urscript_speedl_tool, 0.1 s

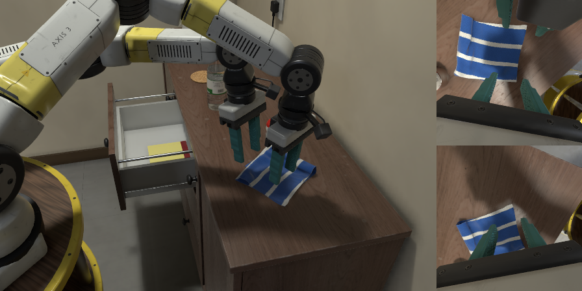R 147 571 668, -3 100 7, -70 3 -71, 49. L 71 571 745, 12 99 -7, -70 4 -71, 49. Camera 884, 0 60 80, 100 0 0

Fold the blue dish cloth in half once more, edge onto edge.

speedl(in_tool([0.004, 0.042, 0.038, -0.06, 0.02, 0.01]), a=5) # right
rq_move(142) # right
speedl(in_tool([-0.006, 0.040, 0.035, 0.00, 0.00, 0.00]), a=5) # left
rq_move(141) # left
